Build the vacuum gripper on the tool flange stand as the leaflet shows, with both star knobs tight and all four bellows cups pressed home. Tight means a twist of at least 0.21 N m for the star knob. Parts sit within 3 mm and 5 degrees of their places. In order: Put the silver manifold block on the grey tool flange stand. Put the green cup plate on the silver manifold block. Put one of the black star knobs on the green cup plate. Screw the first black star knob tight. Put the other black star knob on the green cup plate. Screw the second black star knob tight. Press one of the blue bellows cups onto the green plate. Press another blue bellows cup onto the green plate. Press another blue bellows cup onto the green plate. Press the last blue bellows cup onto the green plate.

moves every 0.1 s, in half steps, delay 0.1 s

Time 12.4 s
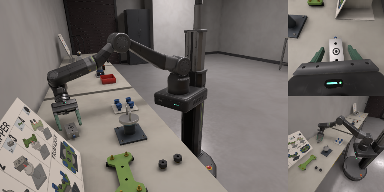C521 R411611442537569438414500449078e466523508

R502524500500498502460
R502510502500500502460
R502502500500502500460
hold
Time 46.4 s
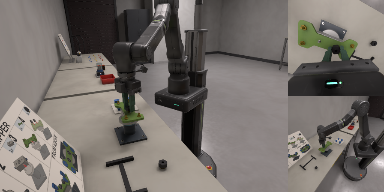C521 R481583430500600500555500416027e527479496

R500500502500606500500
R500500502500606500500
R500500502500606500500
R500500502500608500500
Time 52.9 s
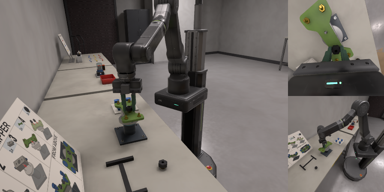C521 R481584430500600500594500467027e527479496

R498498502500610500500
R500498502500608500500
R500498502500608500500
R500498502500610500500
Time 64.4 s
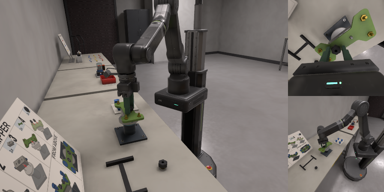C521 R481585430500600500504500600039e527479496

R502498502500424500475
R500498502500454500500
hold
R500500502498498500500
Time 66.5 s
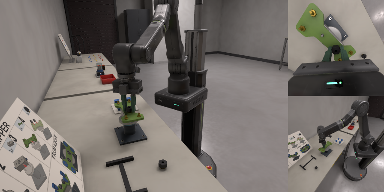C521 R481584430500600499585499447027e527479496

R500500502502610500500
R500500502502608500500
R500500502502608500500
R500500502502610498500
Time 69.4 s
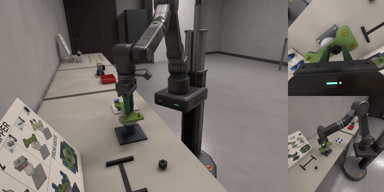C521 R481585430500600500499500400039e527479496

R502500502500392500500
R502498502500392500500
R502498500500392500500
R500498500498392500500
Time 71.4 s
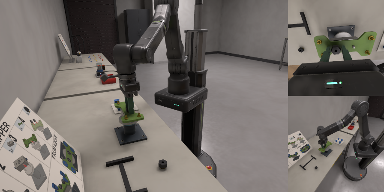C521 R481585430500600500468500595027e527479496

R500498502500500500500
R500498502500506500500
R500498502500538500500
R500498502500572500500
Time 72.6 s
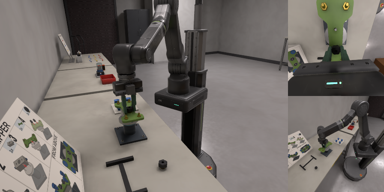C521 R481585430500600500598500519027e527479496

R500498502502608500500
R500498502502608500500
R500498502502610500500
R500498502502610500500
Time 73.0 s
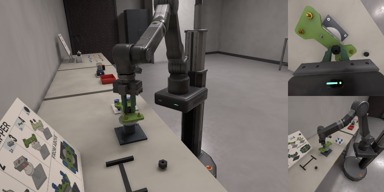C521 R481585430500600500580500440027e527479496

R500498502502608500500
R500498502502606500500
R500498502502604500500
R502498502502598498500
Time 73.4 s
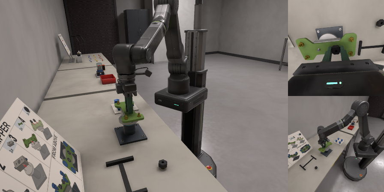C521 R481585430500600500511500401027e527479496

R502498502502586498500
R502498502502572498500
R502498502502562498500
R502498502500554498500
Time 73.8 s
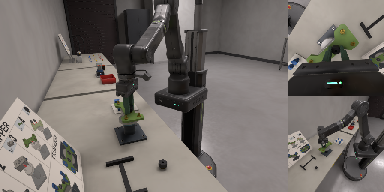C521 R481585430500600500455500410027e527479496

R502498502500542498500
R502498502500532498500
R502498502500518498500
R502498502500508498500
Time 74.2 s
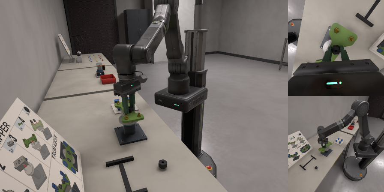C521 R481585430500600500437500422027e527479496

hold
hold
R502498502500502498515
hold
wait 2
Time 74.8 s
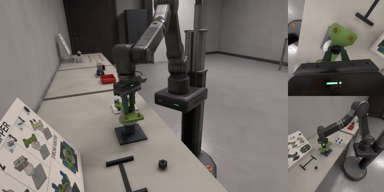C521 R481585430500600500436500423027e527479496

hold
R500498502
R500498502500502500500
hold
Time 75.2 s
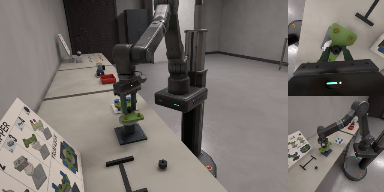C521 R481585430500600500436501423042e527479496

hold
hold
R500488502
R502472500500498500500
R511456487500490500500
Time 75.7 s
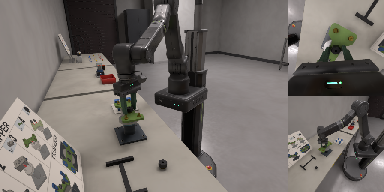C521 R481583430500600500435501424042e527479496

R522448467500478500500
R537458444500458500500
R550476425500438500508
R555494415500430500500
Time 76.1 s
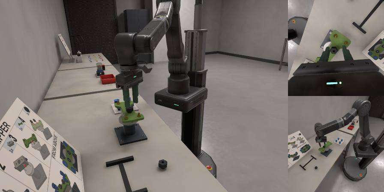C521 R487574420500600501456501410042e531481492

R555508415498428500500
R555520417498428498500
R554528421500428498500
R550540425500428500500
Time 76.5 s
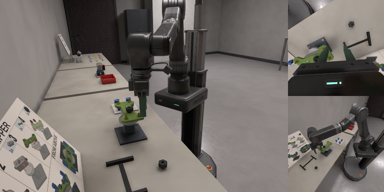C521 R499577401500600501510501401050e536491479

R548552428498428500500
R541566440498428500500
R533576452498432500500
R520580469498450498500
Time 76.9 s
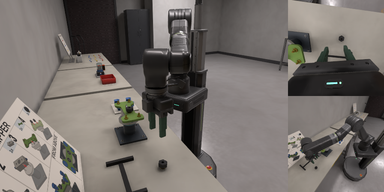C521 R509590386500600501561501421050e539505467

R511574485498468498500
R504552496498484500500
R502532500
R500514502
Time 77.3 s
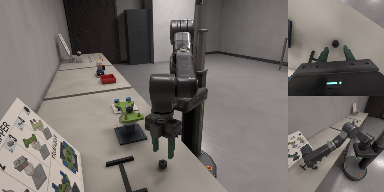C521 R512604382500600500576500436050e540511463

hold
hold
hold
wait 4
R498508504
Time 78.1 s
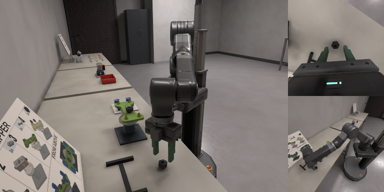C521 R512606382500600500576500435050e540512463

R498520506
R498532506
R498534504
R498528504500498500500
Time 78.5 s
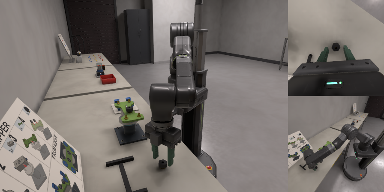C521 R511612383500600500576500435050e539514462

R500518502500498500464
R500508502
hold
hold
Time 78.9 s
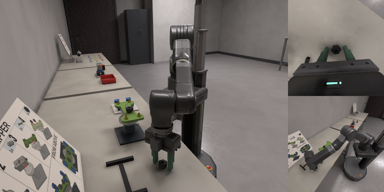C521 R511615382500600501577500436039e539516461

hold
hold
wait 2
R500486502
R500470504498494500500
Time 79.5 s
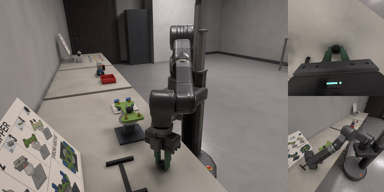C521 R511614382500600501577500436027e539515461

R498448508498476500500
R495428514500458500500
R491420522500436500500
R486420529500420500500
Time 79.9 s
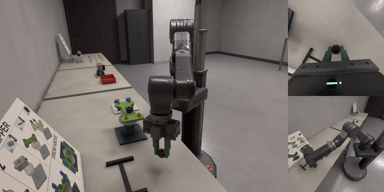C521 R510600385500600500593500463027e539507466

R480424539500414500500
R477430547500412500500
R475438557502410500500
R471442562502410502500
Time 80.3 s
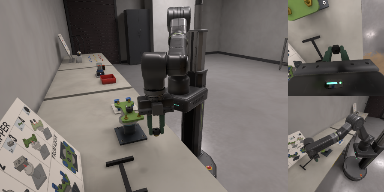C521 R505585395500600500596499529027e537495476

R466450564500412500500
R466456568500412500500
R466464572500412500500
R466468574500412500500
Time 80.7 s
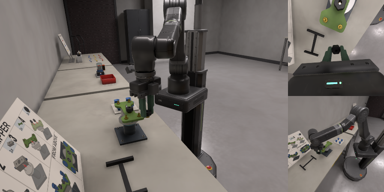C521 R498576409500600500556500583027e535483488

R462474576500412500500
R462478576500410500500
R462484578500410500500
R462490578500412500500
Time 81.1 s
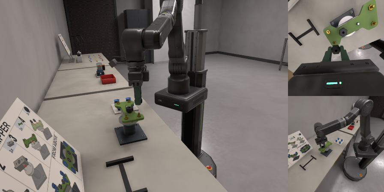C521 R489571426500600500491500600027e533476499

R462496580500412500500
R464504578500414502500
R466520572500434502500
R471532560502456500500
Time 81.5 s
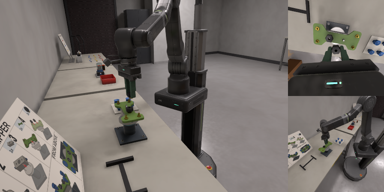C521 R481573442500600500436500577027e530471508

R482532537502478500500
R495524514500494500500
R502512504
R502504502
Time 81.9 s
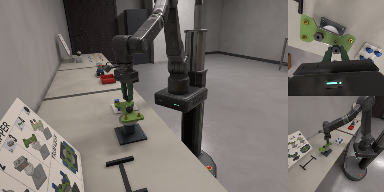C521 R479579447500600500429500570027e528471508

hold
hold
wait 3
R494500494500494500500
R487502487500488500500
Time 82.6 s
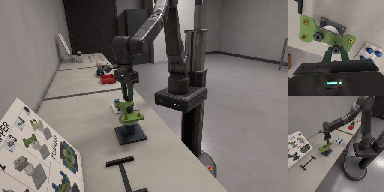C521 R478579446500600500428500569027e528472507

R489508489
R494510496498496500500
R500510500
R502510502
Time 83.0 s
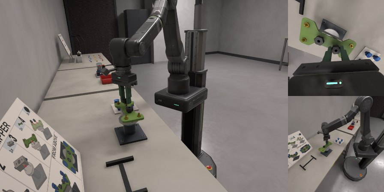C521 R476581444500600500425501566027e526473505

R502510502
R500508502500504500500
R500504502500522500500
R500500502500546500500
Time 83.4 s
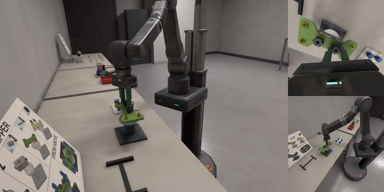C521 R477583444500600500430500571027e526474505

R500500502500574500500
R500500502500596500500
R500500502500604500500
R500500502500606500500
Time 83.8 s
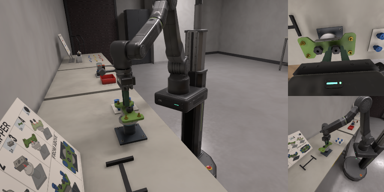C521 R477583444500600500489500599027e526474504

R500500502500606500500
R500500502500606500500
R500500502500606500500
R500500504500606500500
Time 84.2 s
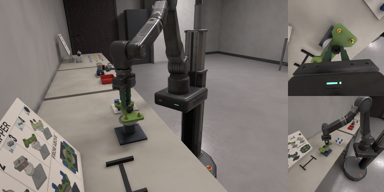C521 R477583444500600500565500576027e526474504

R500500504500606500500
R500500504500606498500
R500500504500606498500
R502500504500606500500
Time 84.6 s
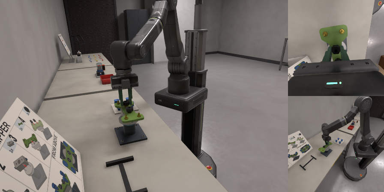C521 R477583444500600500600500506027e526474504

R502500504500606500500
R502500504500606500500
R500500504500608500500
R500500504500606500500
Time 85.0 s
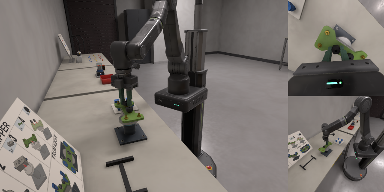C521 R476583444500600500572500431027e526474504

R500500504500606500500
R502500502500606500500
R502500502500606500500
R502500502498606500500
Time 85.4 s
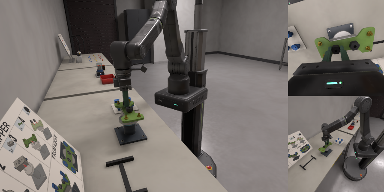C521 R476583444500600500500500400027e526474504

R502500502500606500500
R502500502500606500500
R500500502500606500500
R500500502500606500500
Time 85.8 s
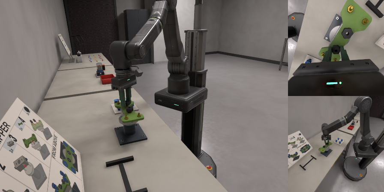C521 R476583444500600500427500431027e526474504

R500500502500606500500
R502500502500606500500
R502500502500598500500
R502500502500582500500
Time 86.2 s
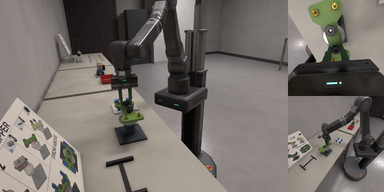C521 R477583444500600500400500503027e526474504

R500500502500550500500
hold
hold
hold
